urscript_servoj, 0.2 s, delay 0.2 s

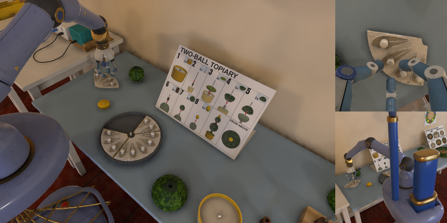R joints -32 65 9 63 -10 53 -81, 539 356 58, 0 0 -100, -54 84 0, 29, tips 0 -22 146, 20 11 146, -20 11 147. Torso joints 530. Base. Camera 209 -509 743, 44 52 -74, 79 -62 4
servoj([-0.5632, 1.1396, 0.1496, 1.0986, -0.1726, 0.9209, -1.4063])
rq_move(203)
set_thumb([0.000, -0.022, 0.146])
set_index([0.020, 0.011, 0.146])
set_middle([-0.020, 0.011, 0.147])
set_torso([0.530])
set_base([0.000, 0.000, 0.0000])

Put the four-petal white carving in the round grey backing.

servoj([-0.5783, 1.1786, 0.1149, 1.0878, -0.1390, 0.8875, -1.4265])
rq_move(219)
set_thumb([0.000, -0.018, 0.146])
set_index([0.016, 0.009, 0.146])
set_middle([-0.015, 0.008, 0.147])
set_torso([0.531])
